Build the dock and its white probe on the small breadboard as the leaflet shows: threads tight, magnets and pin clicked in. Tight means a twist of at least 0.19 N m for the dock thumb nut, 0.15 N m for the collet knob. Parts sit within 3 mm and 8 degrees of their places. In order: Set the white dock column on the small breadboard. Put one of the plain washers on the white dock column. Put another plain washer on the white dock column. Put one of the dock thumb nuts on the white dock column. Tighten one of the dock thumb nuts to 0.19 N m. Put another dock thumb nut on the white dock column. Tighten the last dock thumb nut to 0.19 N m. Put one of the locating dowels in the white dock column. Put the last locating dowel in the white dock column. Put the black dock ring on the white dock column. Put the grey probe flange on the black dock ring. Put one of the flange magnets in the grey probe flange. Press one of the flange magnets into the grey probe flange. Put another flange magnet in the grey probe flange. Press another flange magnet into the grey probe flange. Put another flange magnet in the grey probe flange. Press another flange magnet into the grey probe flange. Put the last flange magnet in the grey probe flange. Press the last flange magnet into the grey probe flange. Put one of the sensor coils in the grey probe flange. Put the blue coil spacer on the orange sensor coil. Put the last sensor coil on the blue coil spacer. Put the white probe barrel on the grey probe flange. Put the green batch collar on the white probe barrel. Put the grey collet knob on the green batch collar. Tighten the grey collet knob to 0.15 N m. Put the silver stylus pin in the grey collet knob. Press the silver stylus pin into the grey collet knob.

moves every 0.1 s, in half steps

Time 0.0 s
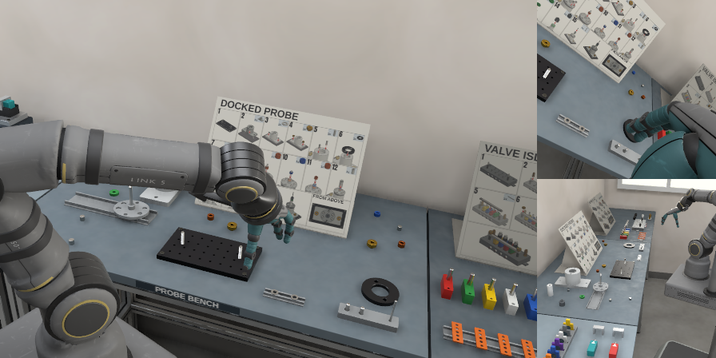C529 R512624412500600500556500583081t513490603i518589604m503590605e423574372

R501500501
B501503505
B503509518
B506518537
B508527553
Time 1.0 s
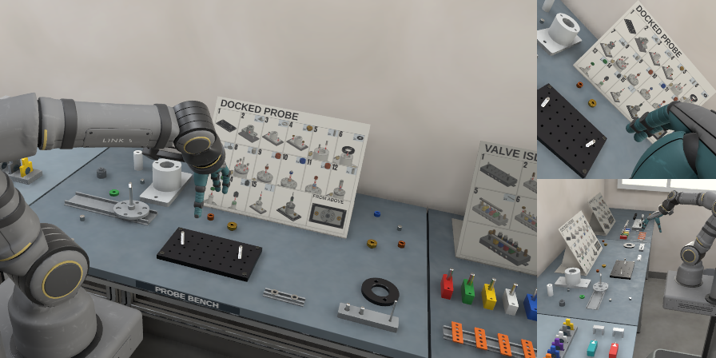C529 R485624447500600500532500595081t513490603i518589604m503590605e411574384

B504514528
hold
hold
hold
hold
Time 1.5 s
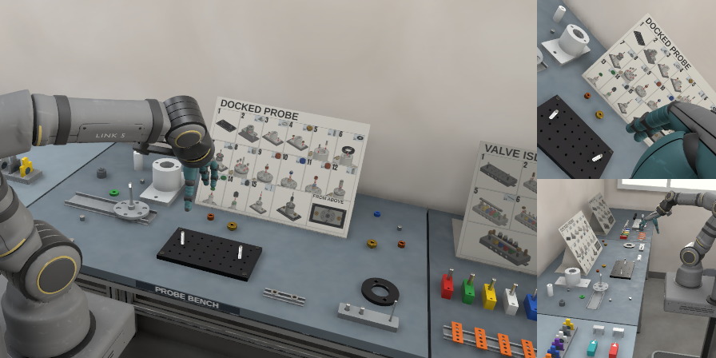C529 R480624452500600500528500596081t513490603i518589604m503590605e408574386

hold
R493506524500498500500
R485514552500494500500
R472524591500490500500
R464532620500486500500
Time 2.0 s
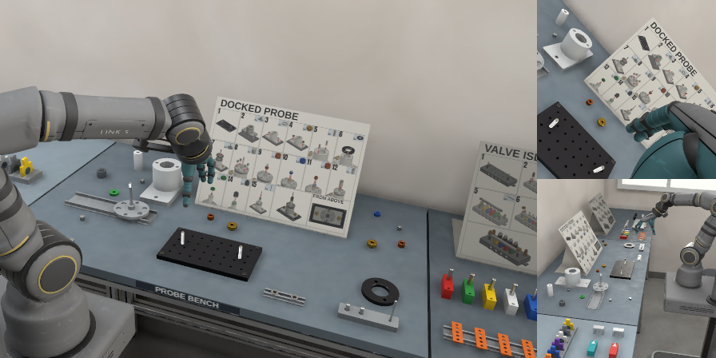C529 R478626457500600500525500597081t513490603i518589604m503590605e410573388

R455538641500482500500
R450542653500482500500
R446544660500480500500
R446544662502480499500
R446544662503480501500
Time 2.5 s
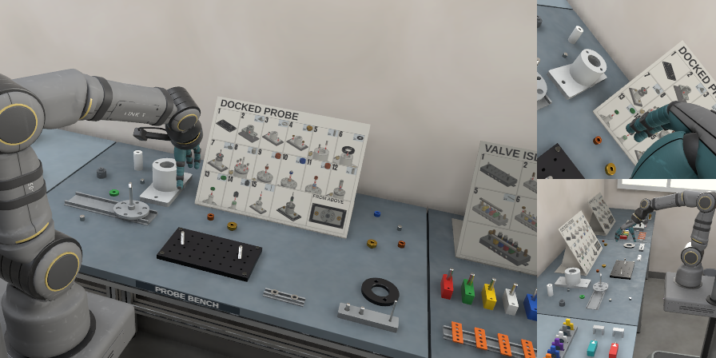C529 R468635489500600499512501599081t513490603i518589604m503590605e420569401

R446546662503480501500
R446544662503482501500
R447546661502482499500
R446544662502482499500
R447544661502480499500
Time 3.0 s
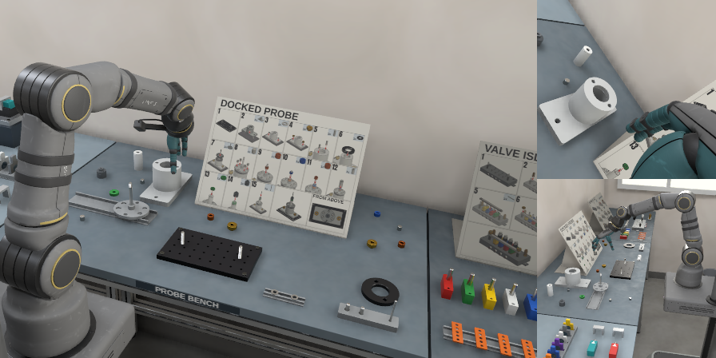C529 R459642517500600499501501600081t513490603i518589604m503590605e429571424

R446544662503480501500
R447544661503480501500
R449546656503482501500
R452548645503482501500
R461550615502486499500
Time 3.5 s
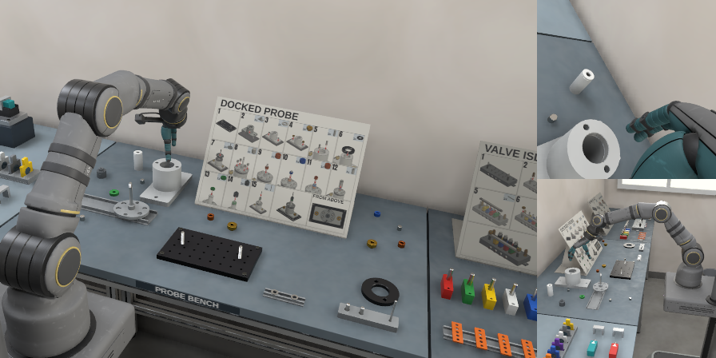C529 R448652550500600499487501599081t513490603i518589604m503590605e433585449

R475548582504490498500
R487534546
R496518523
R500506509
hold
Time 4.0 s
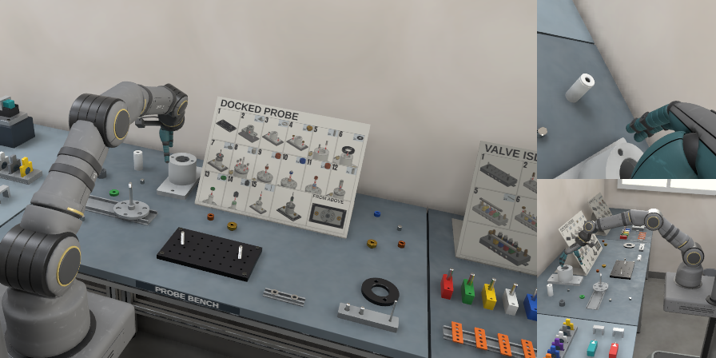C529 R446658558501600500484501599081t513490603i518589604m503590605e434595458

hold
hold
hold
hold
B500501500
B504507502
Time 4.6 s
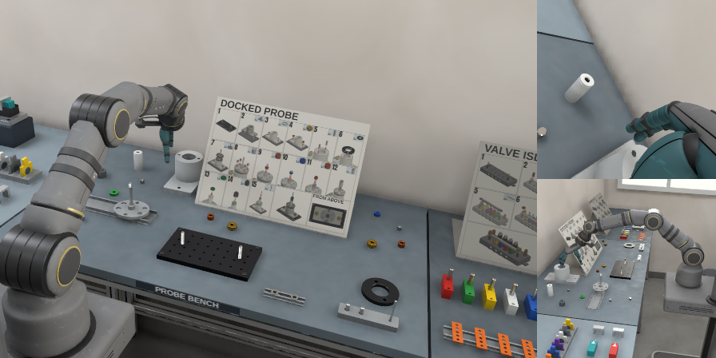C529 R446658558501600500484500599081t513490603i518589604m503590605e434595458

B511518503
B517528505
B517529505
B512519503
hold
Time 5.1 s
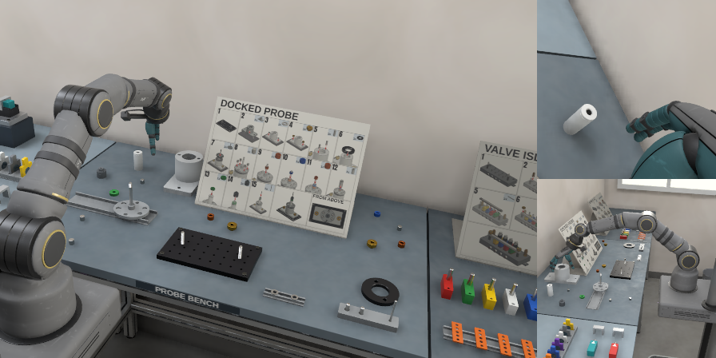C529 R434658568501600500482500598081t513490603i518589604m503590605e425595468

hold
hold
hold
hold
hold
R504498500500502500500
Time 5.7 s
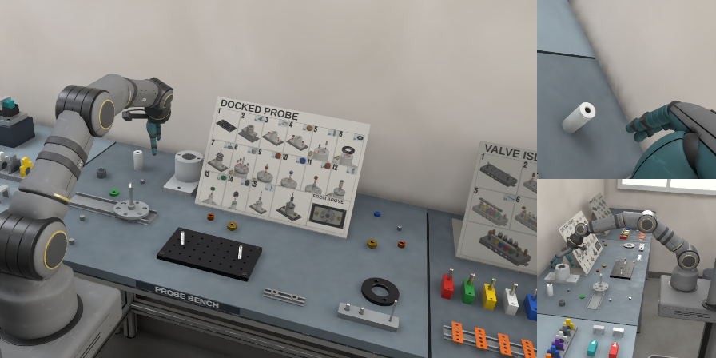C529 R435658568501600500482500598081t513490603i518589604m503590605e425595468

R523498501500508500500
R548496501500518500500
R578494501501530502500
R597492503501538502500
R597496503501538502500
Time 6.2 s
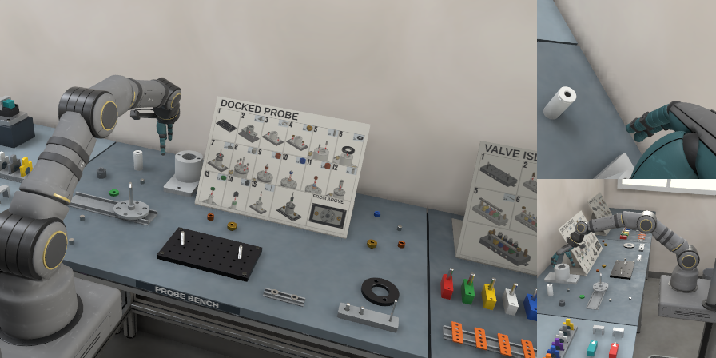C529 R444657568500600500495500600081t513490603i518589604m503590605e426596468

R582502504500532500500
R554502503
hold
R512500501500504500500
hold
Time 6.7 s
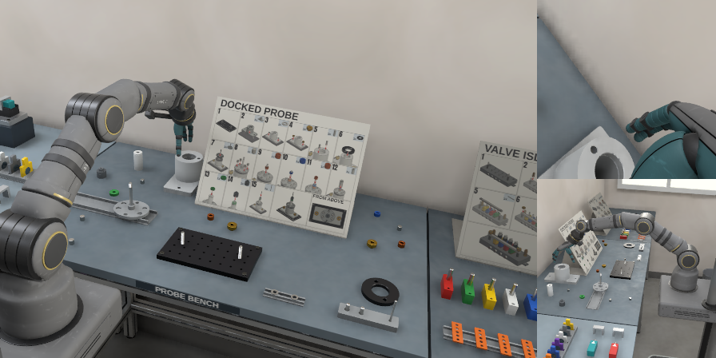C529 R455657568500600500509500600081t513490603i518589604m503590605e428598470

R502500499
hold
R503502501500502500500
R511514512500514500500
R521532523500528500500
R522552524500532500500
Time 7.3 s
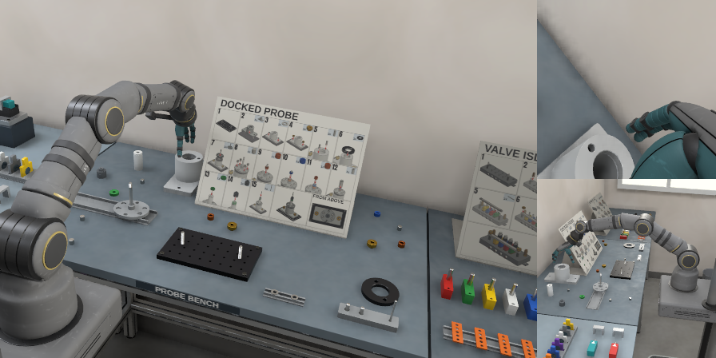C529 R456658569500600500513500599081t513490603i518589604m503590605e428600471

R516562521502526499500
R511560512502516499500
R506548506
R503530501
R502516499
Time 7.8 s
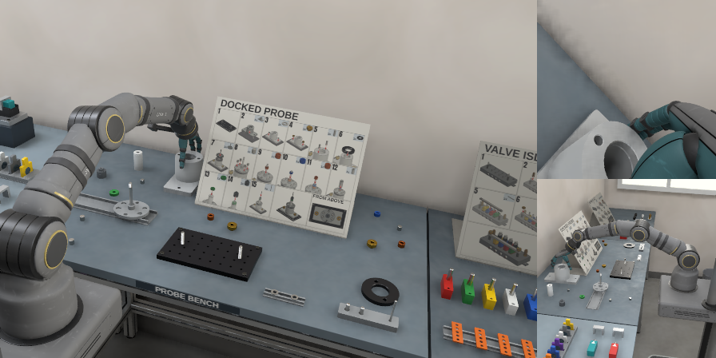C529 R459669573500600500527500596081t513490603i518589604m503590605e427606475

hold
hold
hold
Rm500497500
Rm500495500
Rm500495500
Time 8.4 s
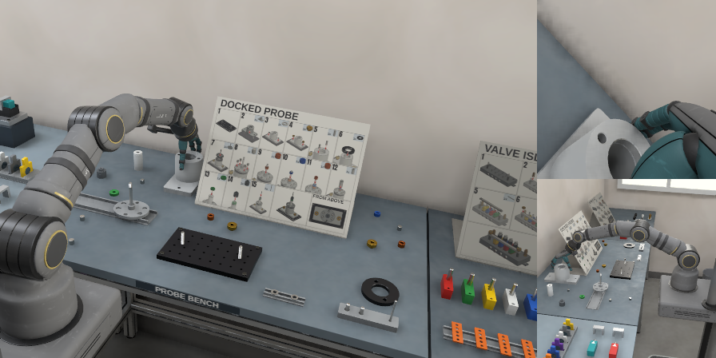C529 R459670572500600500527500596081t513489603i518590604m503587605e427606475

Rm500495500
Rm500495500
Rm500495500
Rt500509502i500494502m500498500
Rt500526504i499483504m500493500
Rt501541502i499474504m500487500
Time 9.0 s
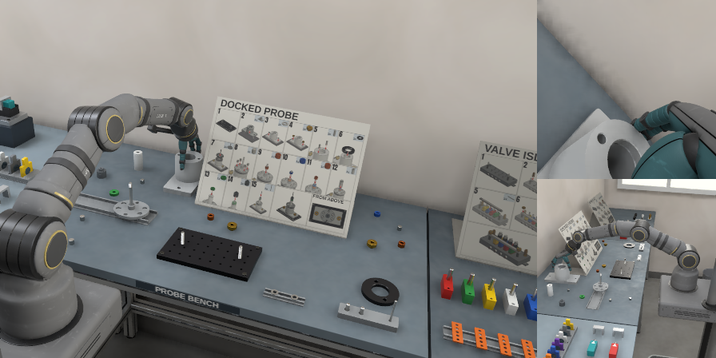C529 R459670572500600500527500596078t513494604i518586605m503582605e427606475

Rt501542499i499472503m500485499
Rt502544498i499470502m501480498
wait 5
R501476502
R500448500
R496406488500506500500
R488378470500512500500
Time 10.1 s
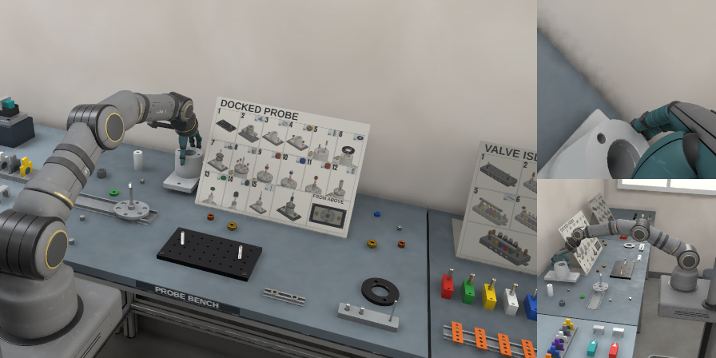C529 R459666573500600500527500596074t513496605i518584606m503582605e426605474

R471376434500526500500
R454394397500540500500
R442420366500554500500
R437438348500562500500
R439450340498566501500
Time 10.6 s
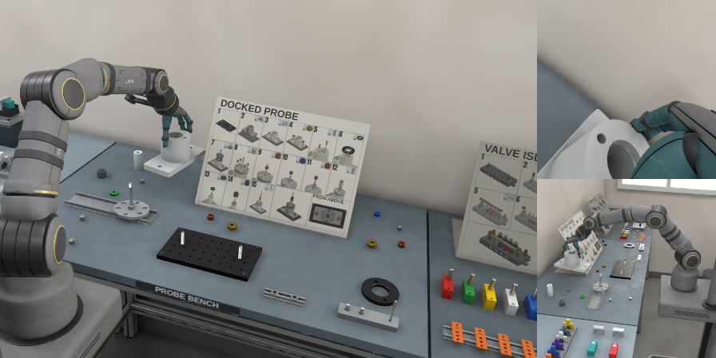C529 R451646557501600501547499588074t513496605i518584606m503582605e412583458

R447454338499568503500
R464452335499572503500
R487452335498576501500
R520452338498578501500
R551452346497580499500
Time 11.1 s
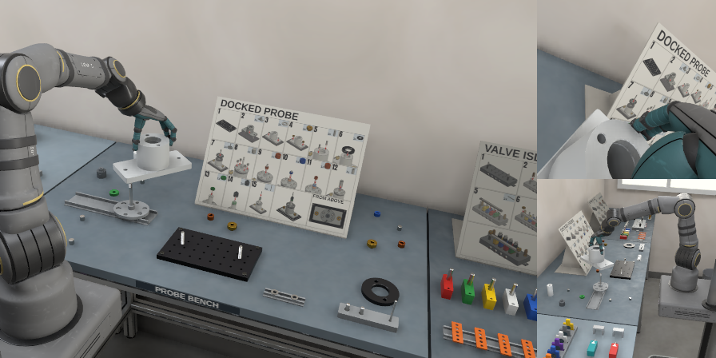C529 R443636523500600501584500554074t513496605i518584606m503582605e408571431

R584452360497578499500e622494410
R609452374497576499500e601504430
R627454389497572499500e568508450
R639456399497570499500e538506469
R644464405497568499500e513502486
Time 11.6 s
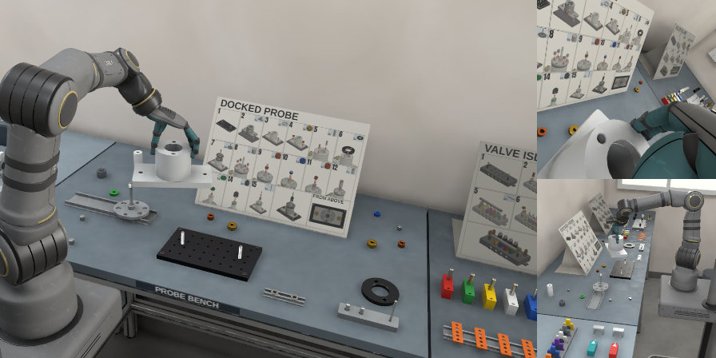C529 R460628500500600501599500511074t513496605i518584606m503582605e427570416

R641478411497564499500e493498504
R617512426499552498500t501542498i498473501
R585548448499538498500
R556576465499526498500
R534600479
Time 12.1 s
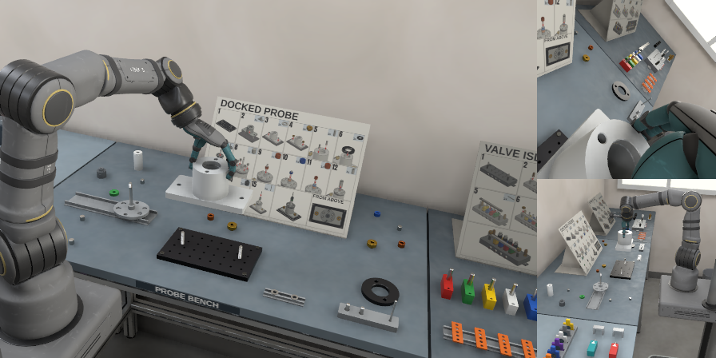C529 R482629485500600500597500475074t513496605i518583605m503582605e423570420

R519618490
R512616496501504497500
R508604498
R506570499
R502538499
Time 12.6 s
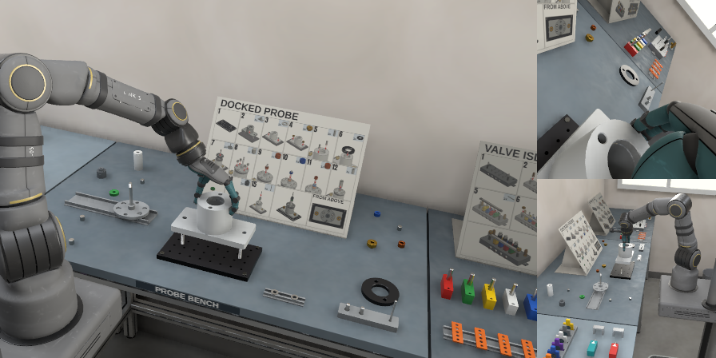C529 R486651483500600500595500470074t513496605i518583605m503582605e408573438

hold
hold
hold
hold
R498508508
R494516514500498500500
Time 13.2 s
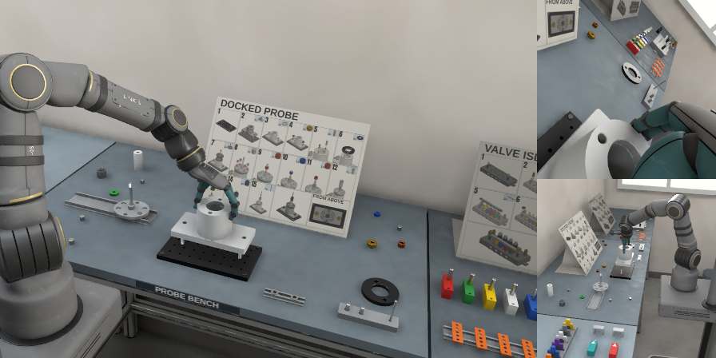C529 R485653483500600500595500470074t513496605i518583605m503582605e408573440

R493524517t500542498i499475502m501479499
R494526514498498501500
R496524509
R498524505
R499530503
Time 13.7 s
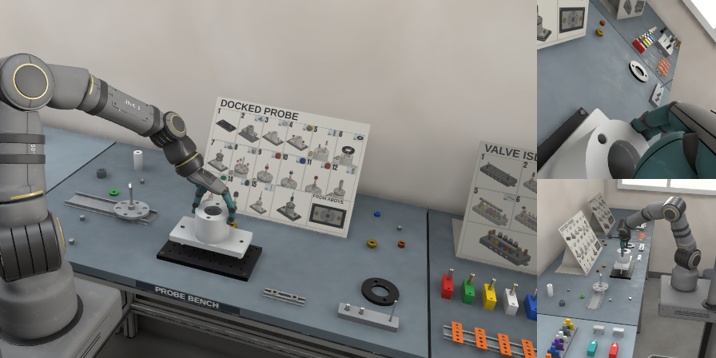C529 R484658486500600499596500471074t512496605i518584606m503582606e406575445

R500540500
R500544500
R502540499
R501528502
hold
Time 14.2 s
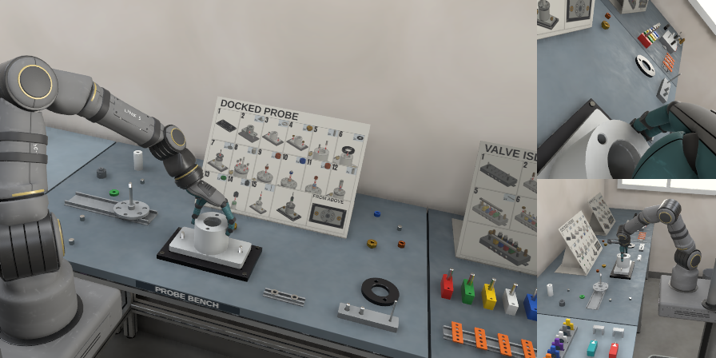C529 R484665486500600499596500471074t512496605i518584606m503582606e406578450

hold
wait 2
R500502500t500521502i499487502m501489500
Rt501500500i500499500m500499500
Rt500499500i500501500m500501500
Rt500499500i500501500m500502500
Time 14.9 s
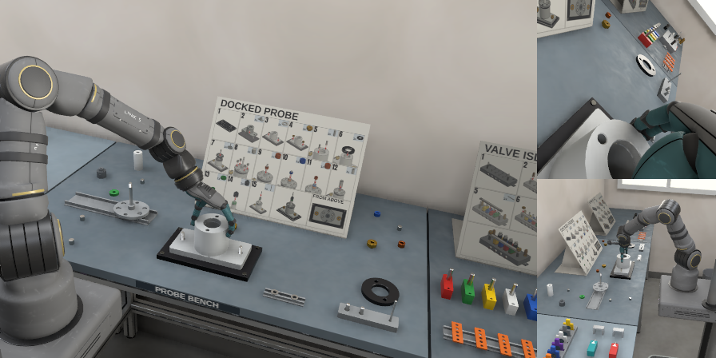C529 R484667486500600499596499471077t512494604i518585605m503583606e406578450

Rt499500500i500501500m500502500
Rt500499500i500501500m500502500
Rt500499500m500503500
hold
hold
Ri500497501
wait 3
Ri499497501
hold
hold
R502478499
R502454499i500497501
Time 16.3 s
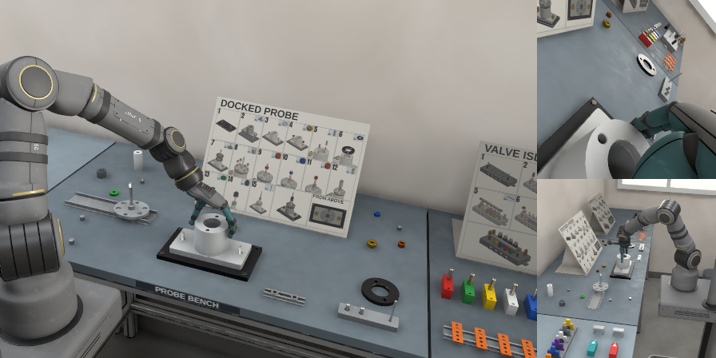C529 R484666486500600499596500471081t512490603i518588604m503587606e406578450

R503416501t500501500
R502388499i500501500m500501500
R503364501t500499500i500502499m500502500
R502352499500500500500i500502499
R502350499t501499500
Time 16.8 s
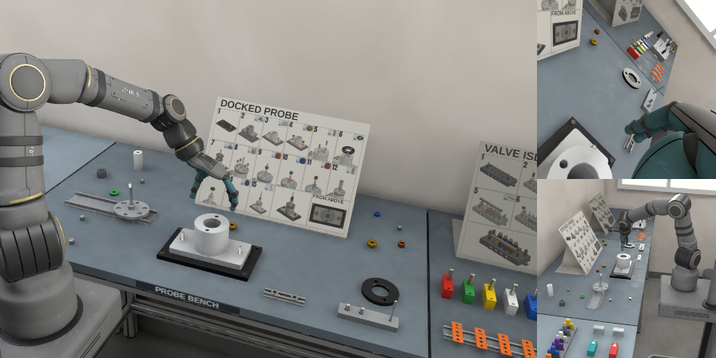C529 R484646486500600500596500472081t512490603i518586605m503589606e409572437

R502358499t501499500i500503499m500501499
R503380496
R503406496
R503440496
R502468499
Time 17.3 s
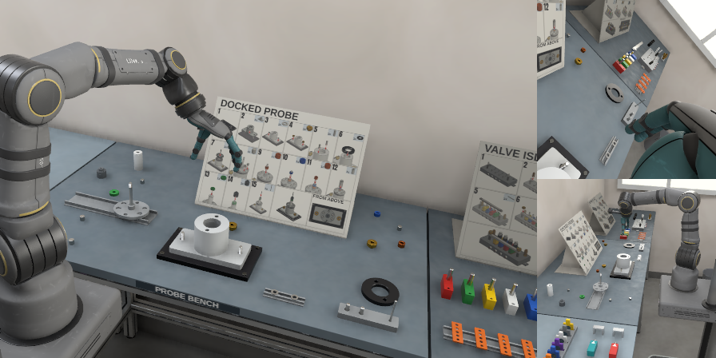C529 R484623486500600500596500472081t513489603i518587605m503590605e419570423

hold
hold
hold
hold
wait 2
R501500502
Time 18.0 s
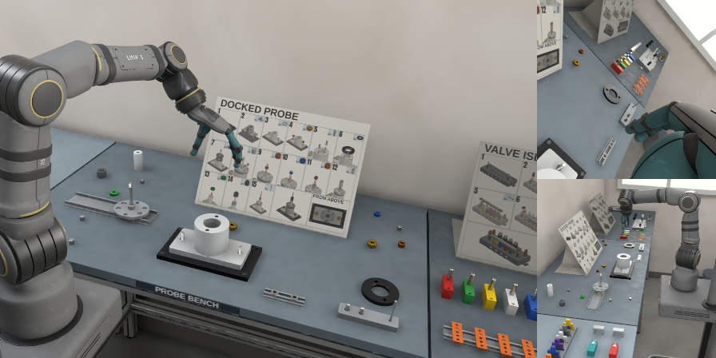C529 R484622486500600500596500471081t513489603i518588605m503590605e420570423

hold
hold
R501500502
hold
hold
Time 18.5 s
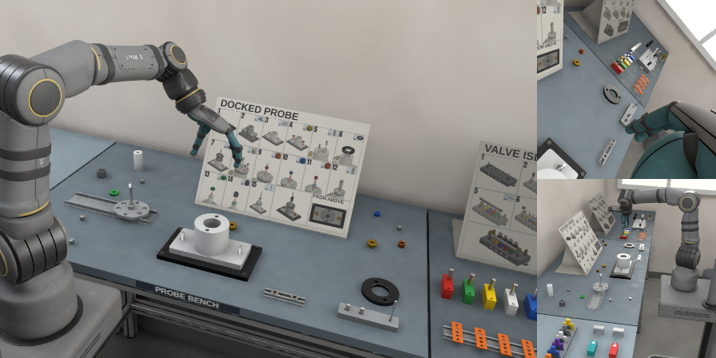C529 R484622486500600500596500471081t513489603i518588605m503590605e419570423

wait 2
Ri499502499m500494501
Ri498502499m500472496
Ri496502499m501453477
Ri496502499m502457463
Rm501476466
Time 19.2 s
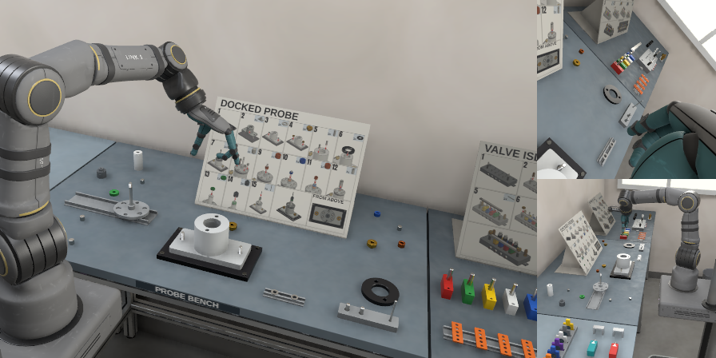C529 R484622486500600500596500471064t513489603i514588604m504544584e419570424

hold
hold
Rm500500495
hold
R501506502e492508506
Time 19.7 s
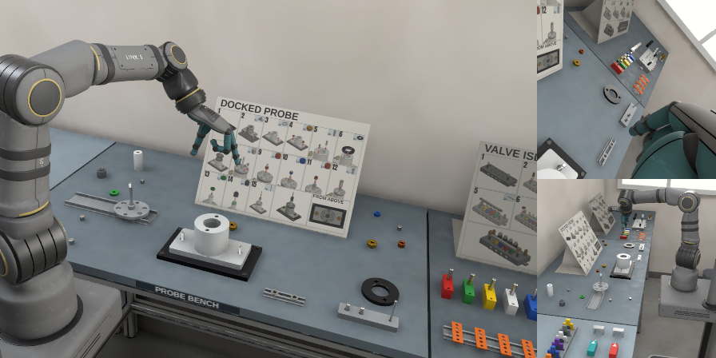C529 R484622486500600500596500471061t513489603i513589604m505537563e419570424

R501518502e492520506
R501534502e494536506
R501552502e496548502
R503566501e496556502
R502570499e496558502
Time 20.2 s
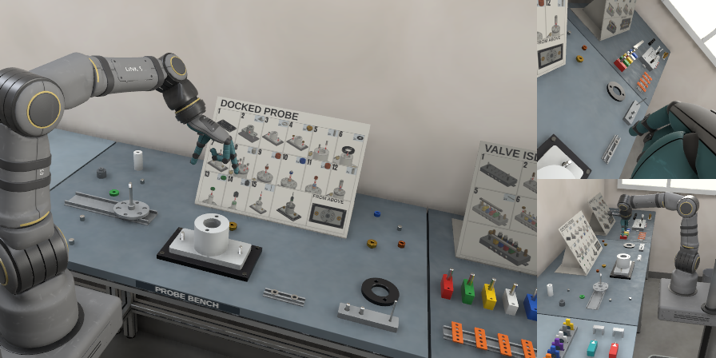C529 R484627486500600499596500472061t513489603i513589604m505537562e418576424

R502566499e498558501
R501560502e500558500
R501558502e500558500
R501558502e500558500
R500558500e500558500
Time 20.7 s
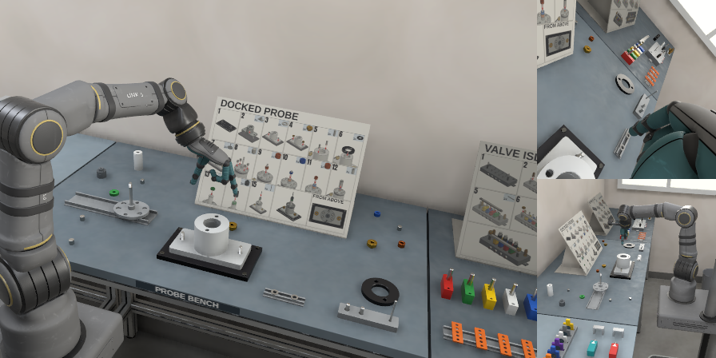C529 R484641486500600500596500471061t513489603i513589604m505537562e417587425

R500556500e500558500
R500556500e500558500
R501556502e500558500
R501556502e500558500
R503556501e500558500
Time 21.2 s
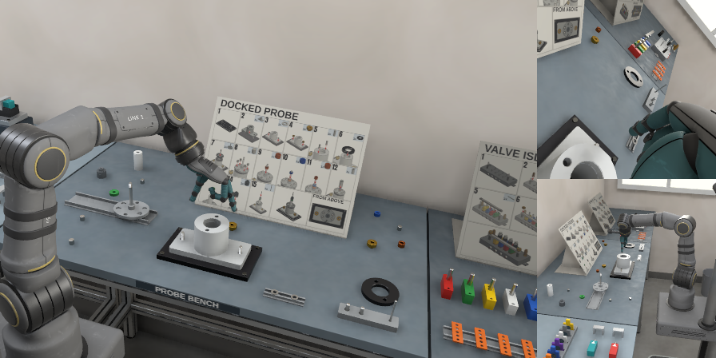C529 R484652486500600500596500472061t513489603i513589604m505537562e417598425

R502550499e504558498
R500540500e504552495
hold
hold
hold
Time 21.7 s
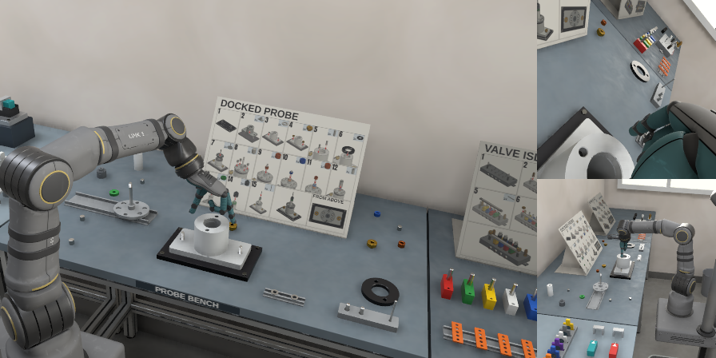C529 R484659486500600499596500471061t513489603i513589604m505537562e418607424

hold
hold
R515488490500506500500t500505501i500495501
R532478476500514500500t500509500i500490498
R563478448500528500500t500512495i500489495e469506544
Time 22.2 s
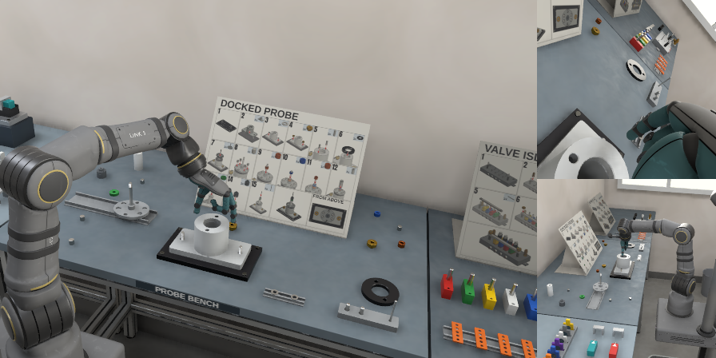C529 R486658485500600500595500469053t513494604i513583605m505537562e417607425

R589490425500540500500t500513489i500488488e465514571
R609506408500548500500t500512488i500489489
R622516398500554500500t500511491i500490492
R627526394500556500500t501511495i501490497
R628536395499556498500t501509498i501494499
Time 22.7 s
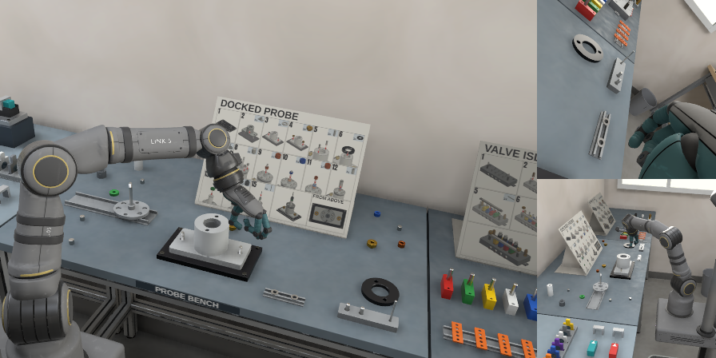C529 R508659466499600500579500439022t514515591i514563591m505537562e415611441

R611560407501548497500t500505499i500495500
R591582424501540497500i500496500
R559590450502526499500t499500500
R534582470t500501500
R514556488t500499500
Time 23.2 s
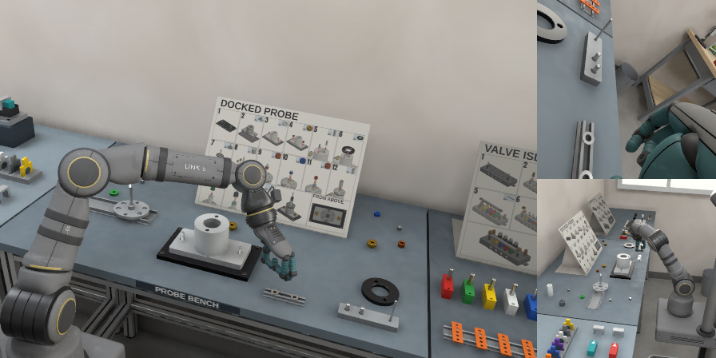C529 R522673454500600500564501423016t514519590i514558591m505537562e427619453

R505532497499502498500t501503499i501495498m501500499
R500512500t500502500i500499500m501500500
Rt500503499i500497499
Rt500501501i499502501m500500501
hold
R500504500
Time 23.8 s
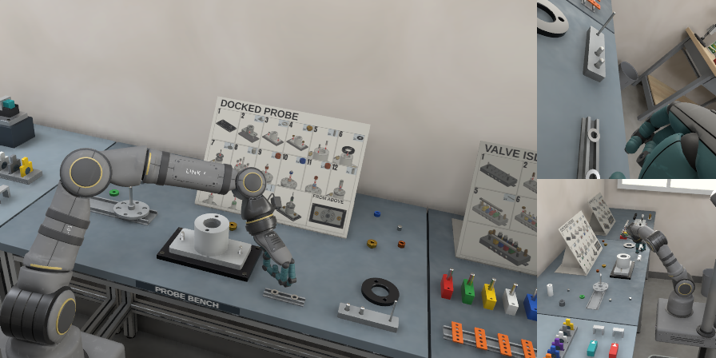C529 R522676453500600500563500423013t514521591i514557591m506537562e427620454

R499524503i500501500
R497548506
R497560506
R498558505500498500500
R499540503
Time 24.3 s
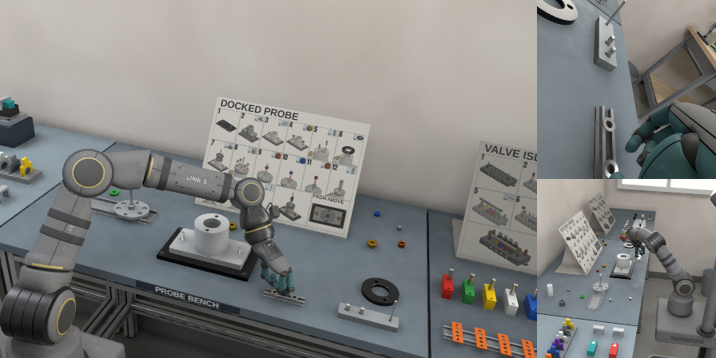C529 R522683454500600500564500423013t514521591i514558591m505537562e428621456

hold
hold
hold
hold
Rt501505500i501496501
hold
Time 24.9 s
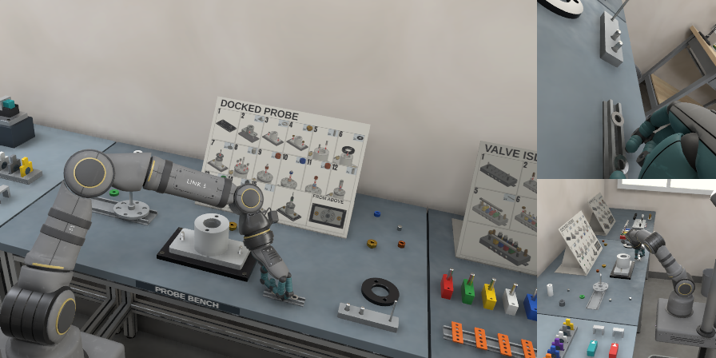C529 R522686454501600500564500423012t514522590i515557591m505537562e428622457

Ri500496501
Ri500496500
Ri500496500
Rt500501500i500496501
Rt500502500i500496501
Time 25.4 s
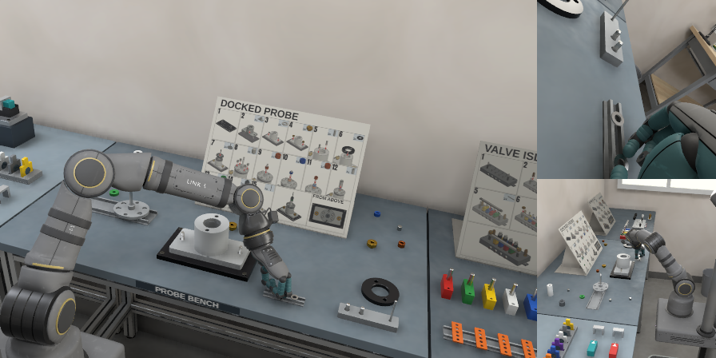C529 R522686454501600500564500423005t515527590i515551591m505537562e428622457

Rt500499500i500500501
Rt500501499i500499499m500500499
Rt500502498i500498498m500500497
hold
Rt500503499i500496499m500500497
Rm500500497
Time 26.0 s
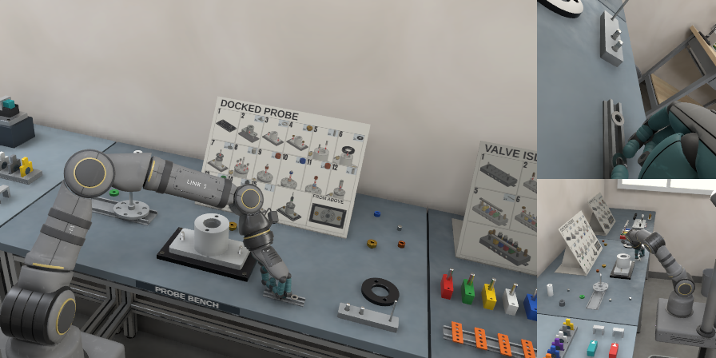C529 R522686454501600500564500423004t515527589i515550590m506537559e428622457

hold
Rt500504499m500500497
hold
hold
R499482503501496502500m500500498
R500464509501488502500
